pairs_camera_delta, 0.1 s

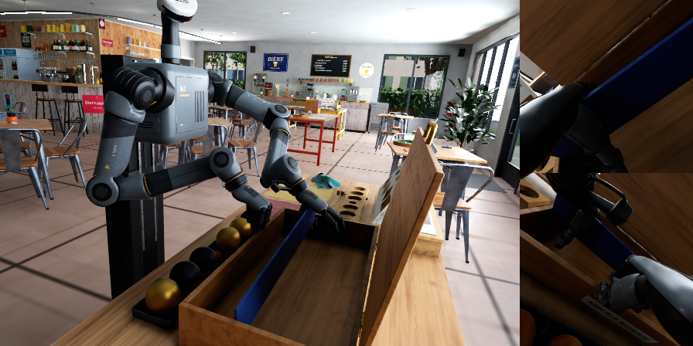R -8 163 933, -4 96 26, 91 14 -38, 0, tips 33 57 108, 25 42 65, 6 40 65, -13 37 60. L 167 186 1009, 1 98 21, -90 -8 42, 96, tips 15 23 116, 31 -119 113, 6 -125 110, -20 -125 109. Base. Camera 495, 6 -96 -26

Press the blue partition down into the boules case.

R: position x=+8 y=+0 z=+13 rotation rx=+0.0 ry=-1.0 rz=+1.9 thumb thumb_x=+3 thumb_y=-4 thumb_z=+4 index index_x=+0 index_y=+0 index_z=+0 middle middle_x=+0 middle_y=+0 middle_z=+0 ring ring_x=+0 ring_y=+0 ring_z=+0 | L: position x=+0 y=+2 z=+1 rotation rx=+1.6 ry=-2.1 rz=+2.2 thumb thumb_x=+1 thumb_y=-14 thumb_z=+6 index index_x=+0 index_y=+5 index_z=+2 middle middle_x=+0 middle_y=+3 middle_z=+1 ring ring_x=+0 ring_y=+0 ring_z=+0 | base forward=+0 left=+0 turn_left=+0.0
